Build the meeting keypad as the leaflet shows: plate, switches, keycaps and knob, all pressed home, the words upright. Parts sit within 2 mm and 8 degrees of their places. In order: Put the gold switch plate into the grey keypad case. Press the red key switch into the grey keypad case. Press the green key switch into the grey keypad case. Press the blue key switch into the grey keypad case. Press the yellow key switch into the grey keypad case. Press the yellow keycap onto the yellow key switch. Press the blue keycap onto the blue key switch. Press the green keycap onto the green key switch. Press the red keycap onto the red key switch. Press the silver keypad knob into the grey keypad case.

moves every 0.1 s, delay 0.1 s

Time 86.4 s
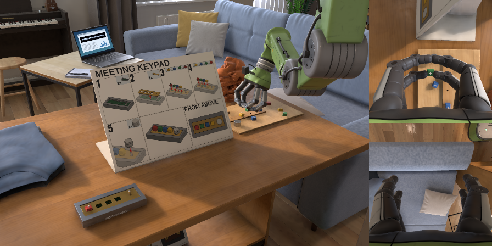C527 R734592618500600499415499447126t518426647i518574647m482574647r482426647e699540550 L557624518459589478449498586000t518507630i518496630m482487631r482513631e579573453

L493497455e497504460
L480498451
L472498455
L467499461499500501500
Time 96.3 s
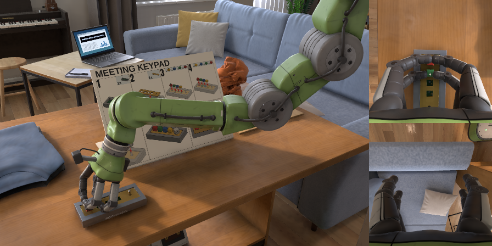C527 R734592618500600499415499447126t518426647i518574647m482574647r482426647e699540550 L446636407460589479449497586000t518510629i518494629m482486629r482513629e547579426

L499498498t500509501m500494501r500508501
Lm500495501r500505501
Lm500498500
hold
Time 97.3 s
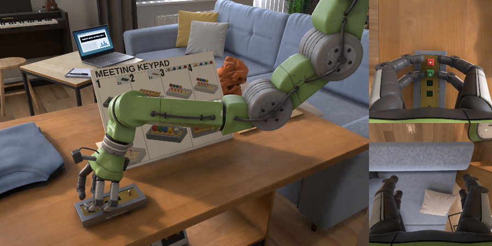C527 R734592618500600499415500447126t518426647i518574647m482574647r482426647e699540550 L446635406460589479449497586022t518519630i518481631m482481631r482519630e548579426

L499498499504501493500
L498499498505501490500
L499500498506500488500
L499499499506500488500
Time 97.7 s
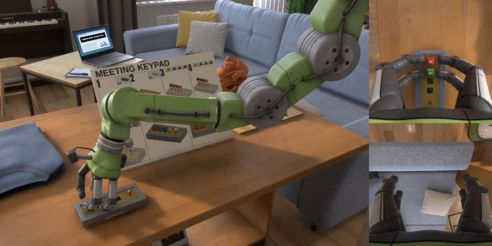C527 R734592618500600499415499447126t518426647i518574647m482574647r482426647e699540550 L446635406469594484449498586022t518519630i518481631m482481631r482519630e540575424

L500499499506500488500
L500499498505500490500
L499499498505500491500
L499499499504500494500
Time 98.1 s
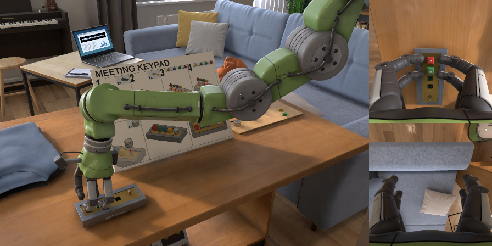C527 R734592617500600499415499447126t518426647i518574647m482574647r482426647e699540550 L446635406484598492449499586022t518519630i518481631m482481631r482519630e531569422

L500499499502500496500
L501500499
L500499499501500499500
hold
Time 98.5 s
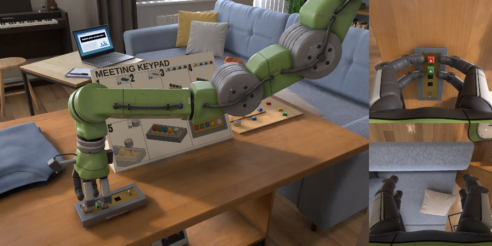C527 R734592617500600499415500447126t518426647i518574647m482574647r482426647e699540550 L446634406489599494449499586022t518519630i518481631m482481631r482519630e529567421

hold
hold
Lt500495501i500505500m500505500r500495500
L500500500
Li500505500m500505499r500495500
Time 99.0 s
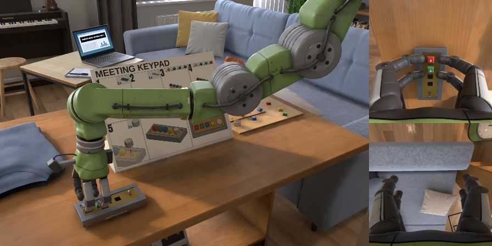C527 R734592617500600499415500447126t518426647i518574647m482574647r482426647e699540550 L446634407489599495449499586016t518515631i518484631m482484631r482516631e529567421

Lt500497500i500505500m500506500r500495500
Lt500497500i500505500m500505500r500495500
Lt500497500m500504500
Lt500499500i500501500m500501500r500499500
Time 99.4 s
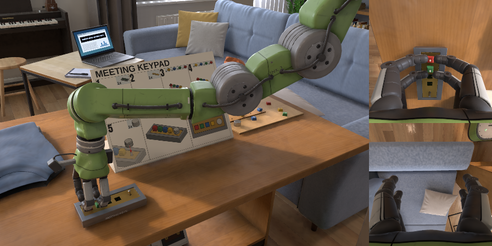C527 R734592617500600499415500447126t518426647i518574647m482574647r482426647e699540550 L446634407489599495449499586007t518512631i518489631m482489631r482511631e529567421

L500501499t500499498i500504498m500504498r500496498
L500504499t500499500i500501500m500501500r500499500
L500506499t500498499i500503499m500503499r500497499
L499507498t500496498i500505497m500506497r500495497
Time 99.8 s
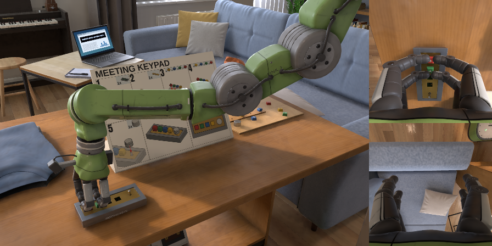C527 R734592617500600499415500447126t518426647i518574647m482574647r482426647e699540550 L446636407489599495449499586003t518510630i518491630m482491630r482509630e528567421

L499506498t500499501i500499501m500499501r500500501
L499507499t500500501m500498501r500502501
L500508499i500497502r500502502
L500509499m500498502
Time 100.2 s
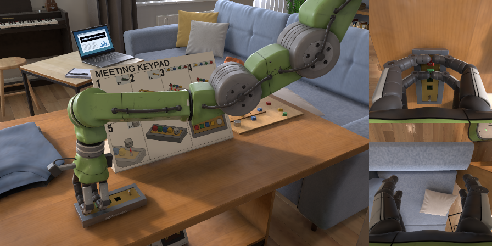C527 R734592618500600499415499447126t518426647i518574647m482574647r482426647e699540550 L446637406489599495449499586002t518509631i518491631m482492629r482508629e528567421

L500510499m500498503r500502503
L500510499m500497504
L500511499r500503504
L500512499
